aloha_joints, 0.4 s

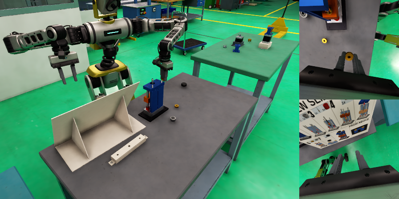R joints 106 81 -87 116 -84 99 -145, 377 -366 293, 14 0 -99, 0 -100 0, 40. L joints 96 46 -106 112 -90 78 152, 405 177 151, 0 0 -100, -100 6 0, 22. Torso joints 427. Base. Camera 1233 -534 703, -68 49 -55, 59 81 0
[1.682, 0.809, -1.846, 1.956, -1.570, 1.361, 2.648, 0.20, 1.850, 1.418, -1.526, 2.020, -1.471, 1.726, -2.535, 0.36, 0.427, 0.000, 0.000, 0.000]

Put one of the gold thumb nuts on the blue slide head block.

[1.778, 0.568, -1.757, 1.673, -1.404, 1.479, 2.593, 0.00, 1.851, 1.417, -1.525, 2.019, -1.469, 1.727, -2.536, 0.36, 0.426, 0.000, 0.000, 0.000]
